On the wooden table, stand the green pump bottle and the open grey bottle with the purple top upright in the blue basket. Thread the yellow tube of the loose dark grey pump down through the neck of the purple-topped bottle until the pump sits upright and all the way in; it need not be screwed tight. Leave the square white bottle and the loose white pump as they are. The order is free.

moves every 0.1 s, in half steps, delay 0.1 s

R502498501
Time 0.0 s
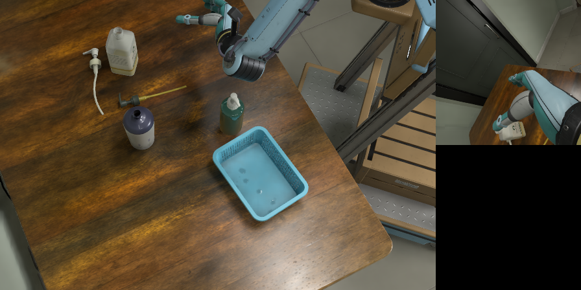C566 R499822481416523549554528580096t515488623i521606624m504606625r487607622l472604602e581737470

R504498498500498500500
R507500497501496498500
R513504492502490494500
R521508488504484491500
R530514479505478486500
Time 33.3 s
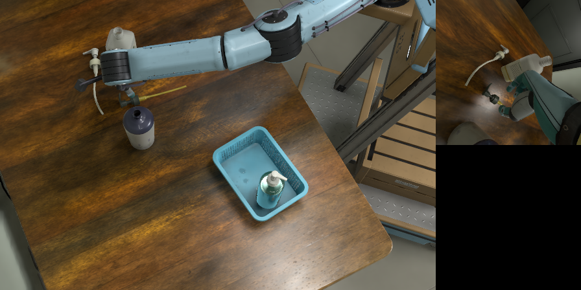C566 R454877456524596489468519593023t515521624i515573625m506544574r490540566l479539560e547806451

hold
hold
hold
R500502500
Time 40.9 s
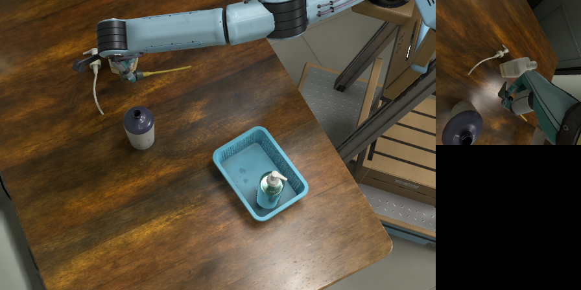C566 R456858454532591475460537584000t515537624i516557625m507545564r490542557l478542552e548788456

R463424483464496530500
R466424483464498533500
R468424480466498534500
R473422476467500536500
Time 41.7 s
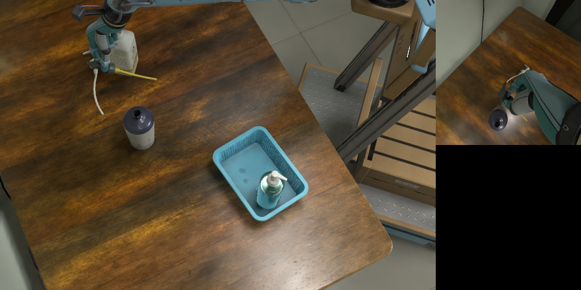C566 R443832446499580440440548564000t515537624i516557625m507545564r490542557l478542552e557765461

R505422469480508542500
R514422470481510543500
R526424470486510544500
R539428473490512545500
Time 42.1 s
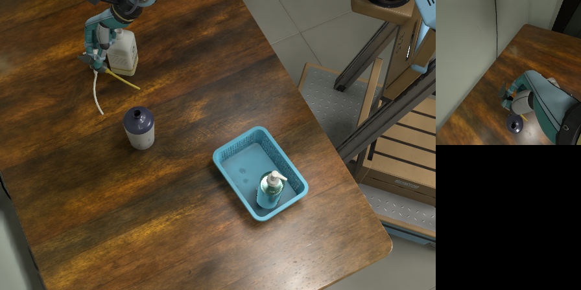C566 R441820441481570431432542561000t515537624i516557625m507545564r490542557l478542552e568753461

R552438478495514545500
R563450481496514544500
R567472489499514539500
R567488492503514534500e526428595
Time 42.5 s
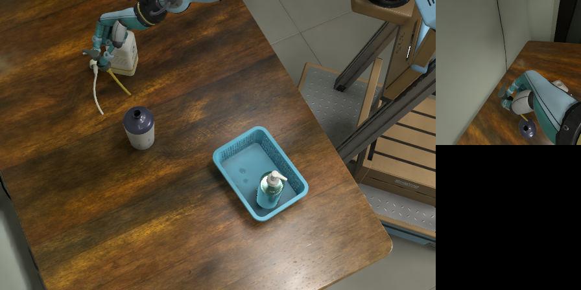C566 R447808436459558430427526564000t515537624i516557625m507545564r490542557l478542552e582741464

R567498489506512529500e514450574
R564508479507510527500
R555520475505508523500
R539530473504506518500
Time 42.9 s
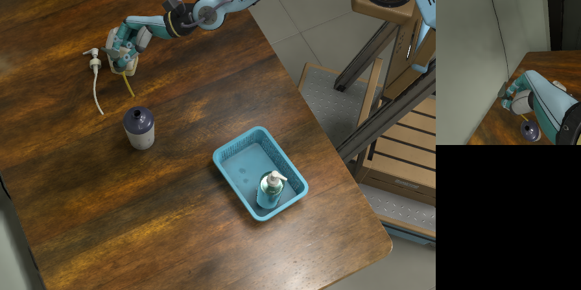C566 R459806434442549435429509570000t515537624i516557625m507545564r490542557l478542552e586731477

R525528476502504511500
R512520479
R506510485
R501504491
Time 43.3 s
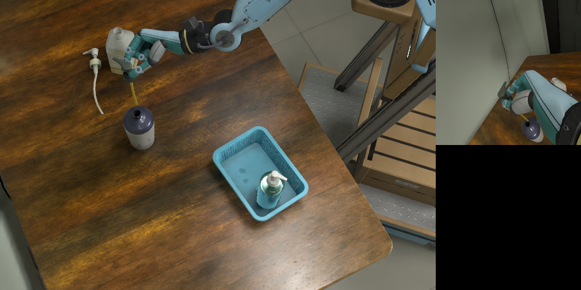C566 R464811430436545438431502572000t515537624i516557625m507545564r490542557l478542552e586733474

hold
hold
hold
R503500502
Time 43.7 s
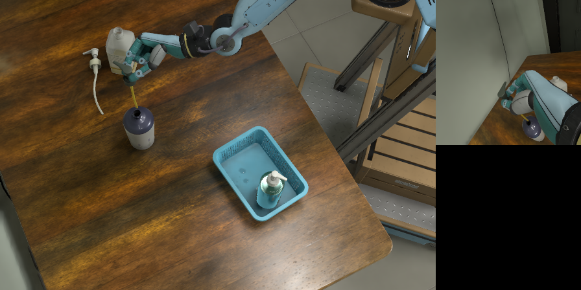C566 R464812428436545438431502572000t515537624i516557625m507545564r490542557l478542552e586733473

R503504502499500502500t502507498
R504510501498500503500
R504512501495500504500
R504512501
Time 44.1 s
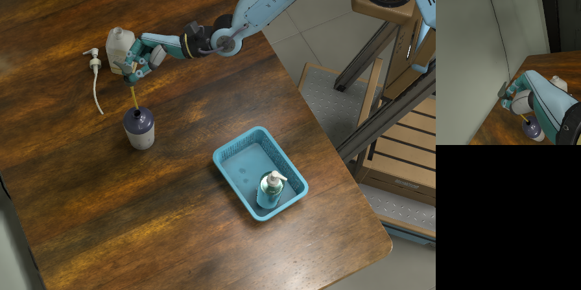C566 R464812429436545438431502572000t515537624i516557625m507545564r490542557l478542552e585734473

R503510502
R503506502499500502500
hold
hold
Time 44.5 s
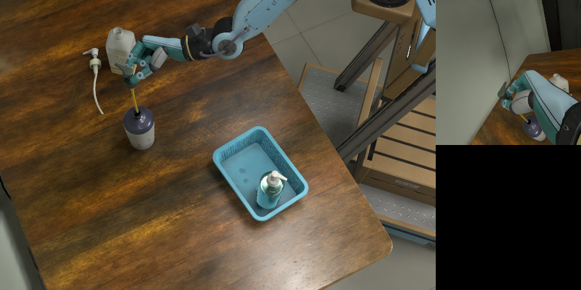C566 R464815429435542437431502572000t516537624i516557625m507545564r490542557l478542552e584734473

hold
R502500501
hold
R500502503
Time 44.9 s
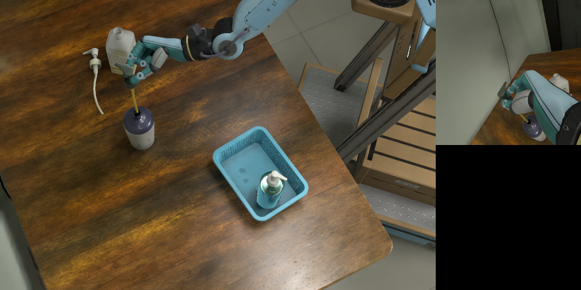C566 R464815429435542437431502572000t516537624i516557625m507545564r490542557l478542552e584734473

R500504503
R499510504
R499518502
R502534501
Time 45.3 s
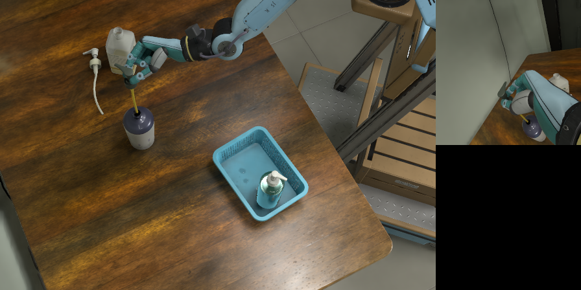C566 R464816429435542437431502572000t516537624i516557625m507545564r490542557l478542552e583735473

R503550500
R502568501
R503580500502500501500
R503588500
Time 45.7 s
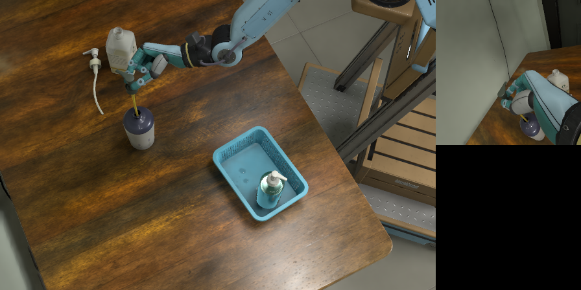C566 R464824429435542437431502572000t516537624i516557625m507545564r490542557l478542552e579738470

R506592499500498503500
R504590501
R506586499
R504572501502500501500
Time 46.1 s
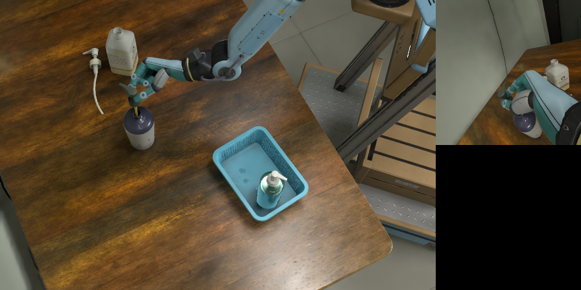C566 R464840429435542437430501572000t516537624i516557625m507545564r490542557l478542552e571747466

R503560500
R503544500
R503532500
R503518500
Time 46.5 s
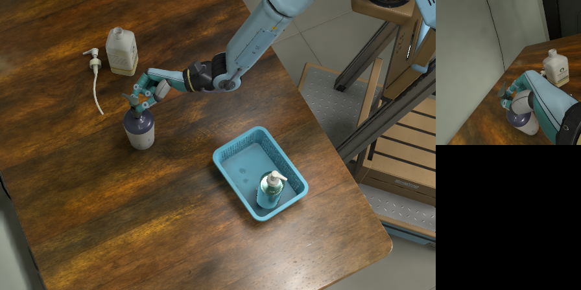C566 R464851429435542437430500572000t516537624i516557625m507545564r490542557l478542552e566754462

R502510501
hold
hold
hold
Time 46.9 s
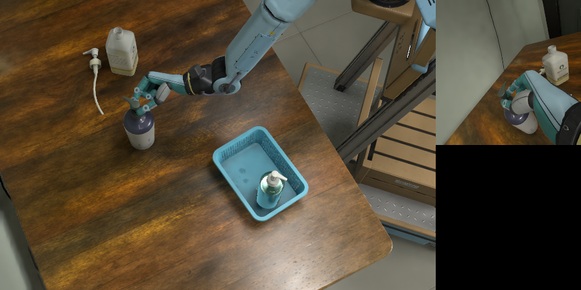C566 R464855429435542437430500572000t516537624i516557625m507545564r490542557l478542552e565756461

Rt501505499i501495498
Rt500502500i500498500
Rt500499500i500501500
hold
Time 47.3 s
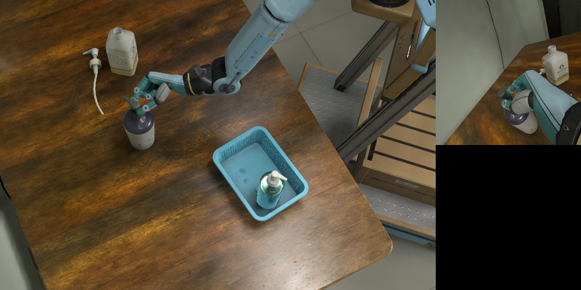C566 R464855429435542437430500572000t516536624i516557625m507545564r490542557l478542552e565756461

Rt500499500i500501500
Ri500501500
Rt500497500i499503500
Rt500492500i499507500m500500502r500500502l500499501
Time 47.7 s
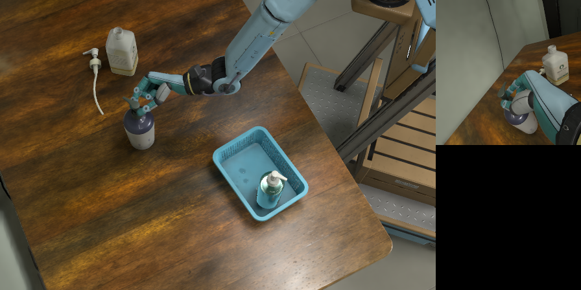C566 R464855429435542437430500572002t515535625i516558625m507545564r490542557l478542552e565756461

Rt500487499i499510500m500497504r500499504l500500503
Rt500490500i500510500m500499504l501498505
Ri500506500l500499503
Rt500499500m500499504r500498504
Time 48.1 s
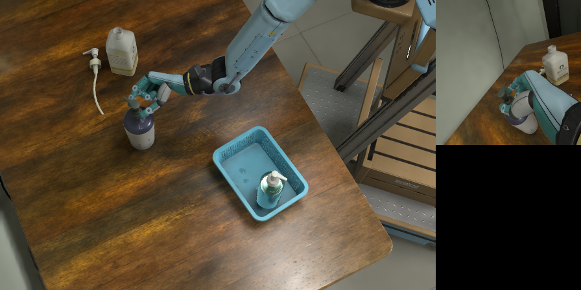C566 R464855429435542437430500572016t515524624i515568625m507543567r490541560l478541555e565756461

R503498502m500500506l500500502
R508498506
R513498512m500500502r500500502
R522498521501498498500m499500501l500500501
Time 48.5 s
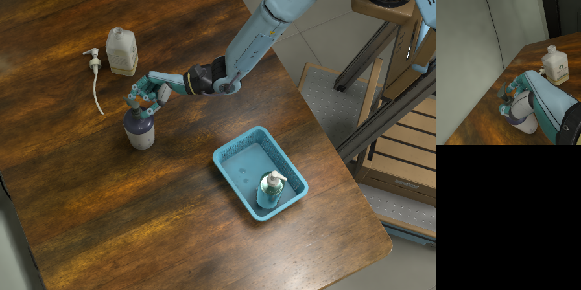C566 R464855429435542437430500572019t515523624i515570625m507543573r490539564l478540557e565756461

R528496530504496498500l500500501
R529492535509492494500r500501501
R525490537514486490500l501499501
R516488536520480485500l501499501
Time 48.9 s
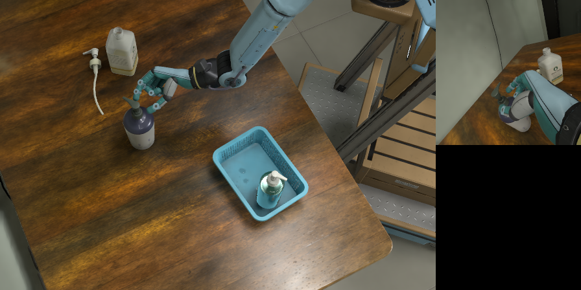C566 R468855433437544436429500570019t515523624i515570625m506543574r490540566l478540559e566753463

R508486533526474481500
R504484530528472478500e503456561
R500482527530470479500e497458574
R500484524528472481500e494464574
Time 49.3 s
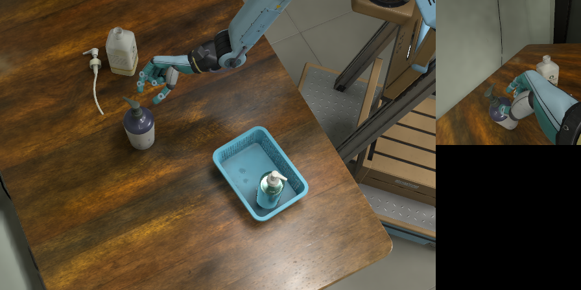C566 R471853439451559436420498560019t515523624i515570625m506543574r490540566l479539559e568746471

R499484522524474483500e494472567
R501488516519480487500e496480551
R500490510513486489500e497486535
Re497492518
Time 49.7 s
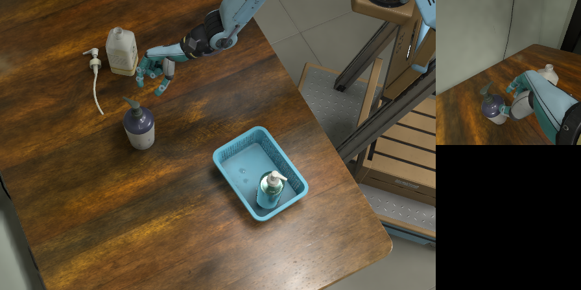C566 R471852443467572439412499547019t515523624i515570625m506543574r490540566l479539559e567741483

hold
R502496501
hold
hold
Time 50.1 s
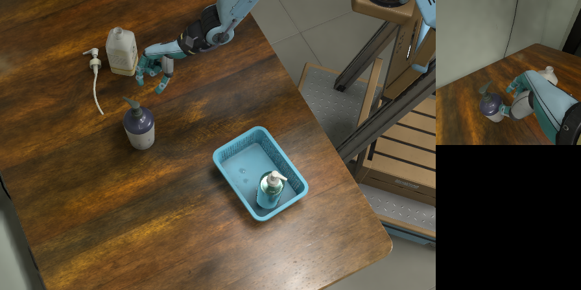C566 R471852443471575441410500544019t515523624i515570625m506543574r490540566l479539559e566740485

hold
Rt500499500i500502500m500500501
Rt500492502i500511502m500501512r500499505l500500501
Rt500479502i500523501m499510532r499501525l501498514
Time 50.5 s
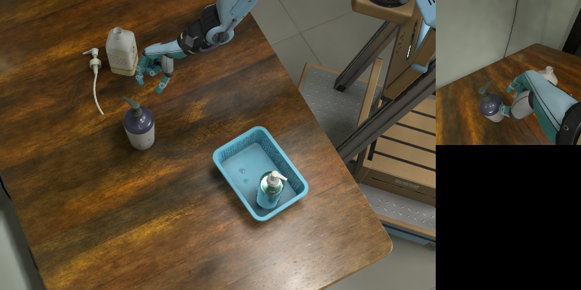C566 R471851443471575441410500544019t515523624i516571625m506543574r490540566l479539559e566740485

Rt500471500i504528500m498538547r496527550l499510538
Rt500473497i504521498m498560538r496560549l495541547
Ri504513498m499553519r498561529l491561530
Ri503506498m500526502r501537507l494552507
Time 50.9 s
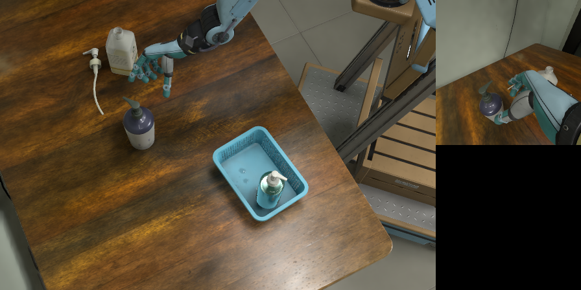C566 R471851443471575440410500544077t515495625i518599626m504576623r487563616l478548598e566740485

Rm500510499r501515498l498527495
Rr500508499l501510496
Rl500506497
hold
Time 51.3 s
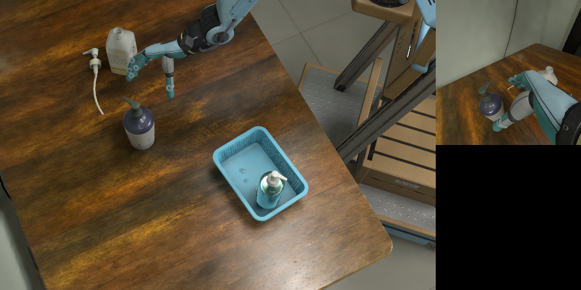C566 R471851443471575441410500544096t515488623i521601626m504605625r487604622l472600604e566740485

hold
hold
R501504496
R498514489e487512498
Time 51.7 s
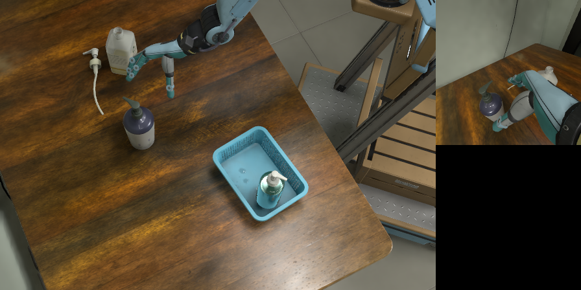C566 R471851443471575441410500544096t515488623i521601626m504606625r487607622l472604602e566740485

R492528480502500501500e473524496
R486542471e462536495
R483554466e454546489
R480562459
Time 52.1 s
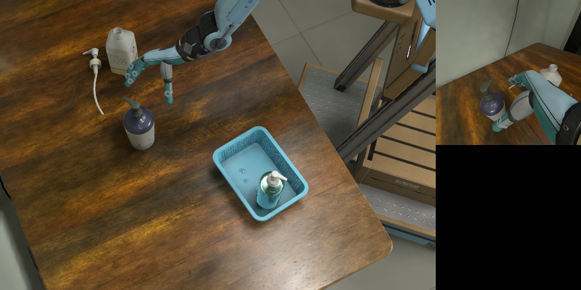C566 R470855441471575441410500544096t515488623i521601626m504606625r487607622l472604602e563743484

R481564457
R482560460
R486554465
R488546469t500506502i500501500m500498500r500498500l500499501
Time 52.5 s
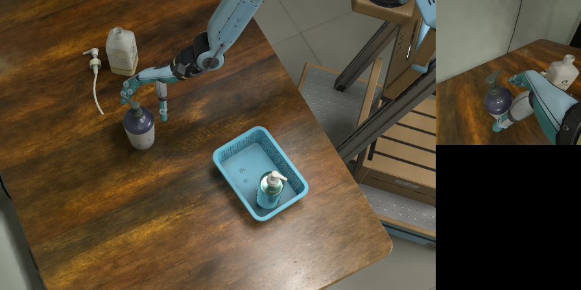C566 R466867433471575441410500544096t515488623i521601626m504606625r487607622l472604602e555752479

R492534477t500510502i500498500m500495500r500495500l500496502
R493522485t500512501i500494500m500491500r500491500l500494503
R497510493t500512500i500491500m500490500r500490500l500493503
Rt500509499i500490499m500489500r500489500
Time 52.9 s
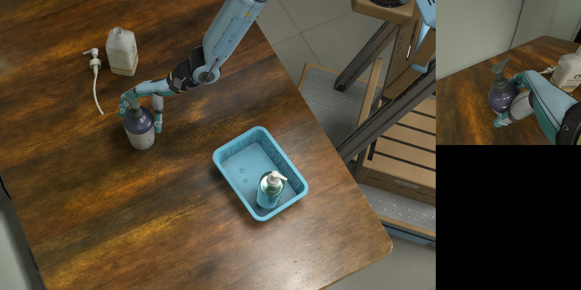C566 R464873429471575441410500544091t515495625i521600626m504603625r487603622l472601604e552759475

Rt500509499i500490499m500489500r500489500l501495502
Rt500502500i500501500m500494500r500494500l501494503
Rt500511501i500498501m500501500r500497500
Rt501520500i500494501m500499500
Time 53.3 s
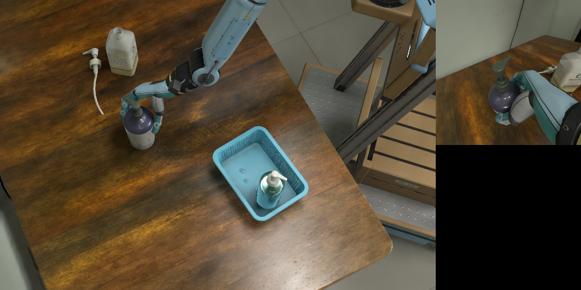C566 R463875428471575441410500544072t515503624i521591625m504590625r487589622l472594607e552760475

Rt502527498i500489500m500497500
Rt501524498i500487501m500494500
R502492501i499485501m500492500r500499500l500499500
R502486501
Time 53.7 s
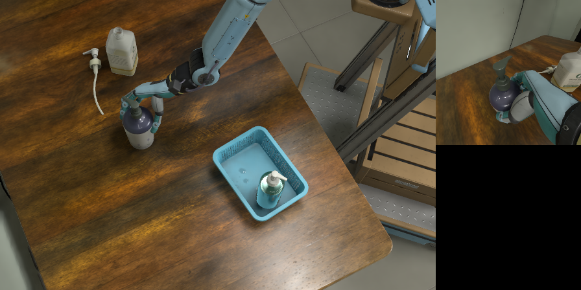C566 R464875428471575441410500544070t515507625i521593625m504593625r487589622l473590609e552760475

R503472500i499485500
R506454499t503523497r500499500
R512436497
R520420497
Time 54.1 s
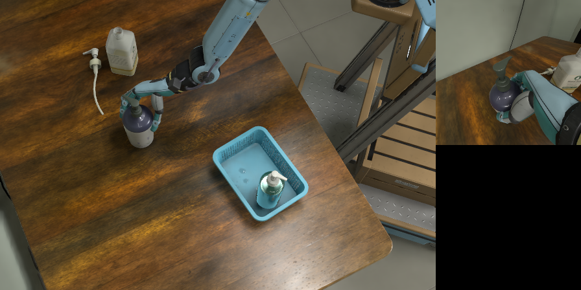C566 R464871428471575441410500544070t514507625i520592625m503592625r487588622l473589609e554757475

R525412496
R528416495
R525430493
R521448495
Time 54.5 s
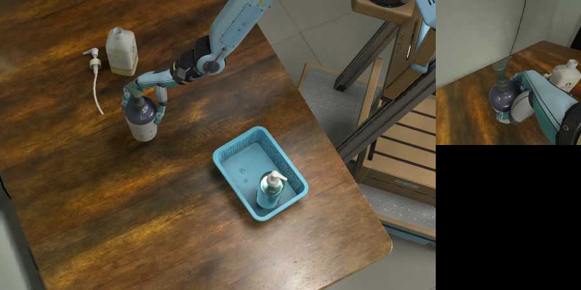C566 R467858427471575441410500544070t515507624i520592625m503592625r487587622l473589609e562748475

R514466498
hold
hold
hold
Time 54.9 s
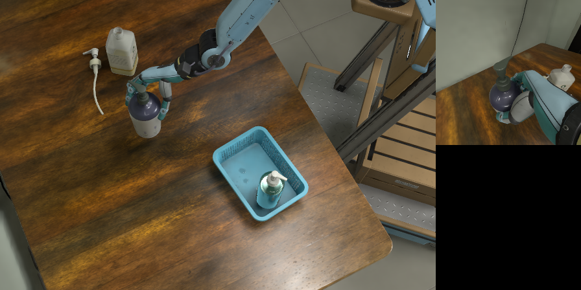C566 R470851427471575441410500544070t515507624i520592625m503592625r487587622l473589609e567744475

hold
R511496498
R523496495
R545496488
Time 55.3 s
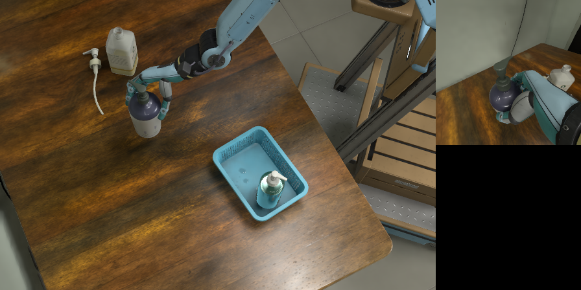C566 R470851427471575441410500544070t515507624i520592625m503592625r487587622l473589609e567743475

R567496482
R592496475
R607494471500502500500
R619496467
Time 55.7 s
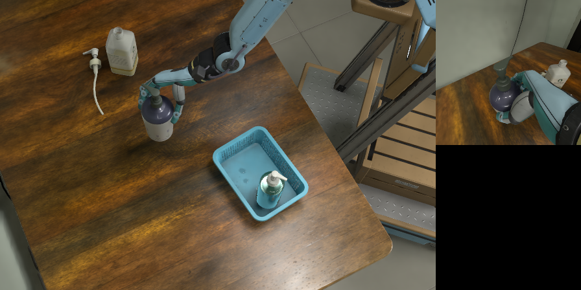C566 R480851424471575441410500544070t515507624i520592625m503592625r487587622l473589609e573741473

R623496465500502500500
R625498466500502500500
R625496466500504500500
R625498466
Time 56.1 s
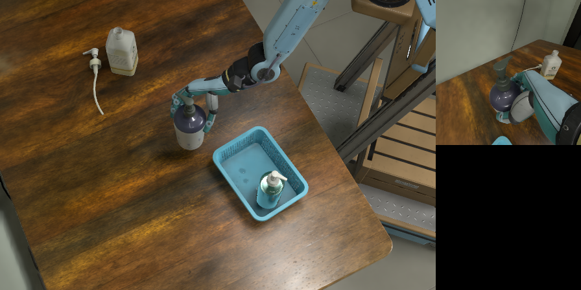C566 R500851418470575441411500546070t515507624i520592625m503592625r487587622l473589609e584736469

R622498467
R618502469501502498500
R611508469
R596520472
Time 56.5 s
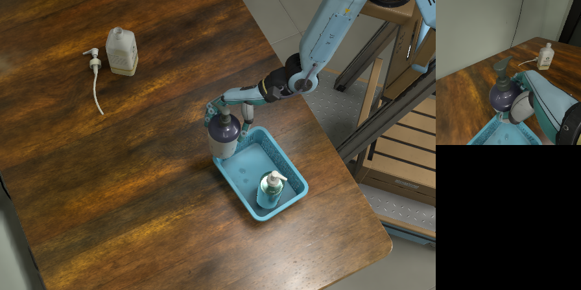C566 R521851412469575442412500547070t515507624i520592625m503592625r487587622l473589609e596733466

R574536479
R548554488
R529568494500500500500
R514574498e463552452
